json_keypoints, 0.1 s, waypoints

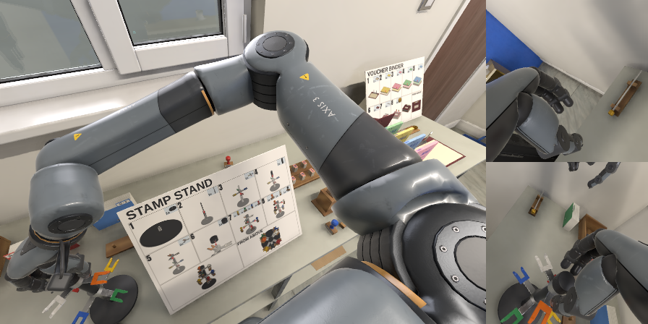R 381 192 204, 0 1 -100, 30 95 1, 42, tips 17 18 123, 26 76 125, 6 76 125, -13 40 67. L 378 445 262, 0 0 -100, 91 -42 0, 42, tips 16 -18 123, 26 -76 124, 6 -76 124, -13 -40 67. Base. Camera 120 -40 625, 61 -35 -72, -49 -87 0
{"right": {"points": [381.4, 191.3, 323.6, 371.8, 162.7, 203.4, 390.4, 221.5, 203.8], "thumb": [17.0, 17.9, 123.2], "index": [26.2, 76.0, 124.5], "middle": [5.6, 76.1, 124.6], "ring": [-13.1, 40.5, 66.6]}, "left": {"points": [377.9, 445.3, 382.3, 405.9, 432.1, 262.3, 350.0, 458.3, 262.3], "thumb": [16.1, -17.7, 123.2], "index": [26.2, -75.7, 124.2], "middle": [5.6, -76.3, 124.1], "ring": [-13.1, -40.4, 66.6]}, "base": [0.0, 0.0, 0.000]}

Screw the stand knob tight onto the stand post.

{"right": {"points": [381.2, 191.5, 323.3, 372.0, 165.2, 203.2, 389.3, 218.9, 203.4], "thumb": [17.0, 21.9, 123.2], "index": [26.2, 71.1, 124.5], "middle": [5.6, 71.1, 124.6], "ring": [-13.3, 40.4, 65.9]}, "left": {"points": [378.0, 445.2, 382.2, 405.9, 432.1, 262.2, 350.1, 458.2, 262.2], "thumb": [16.3, -17.7, 123.2], "index": [26.2, -76.6, 124.2], "ring": [-13.2, -40.4, 66.7]}, "base": [0.2, 0.0, 0.001]}
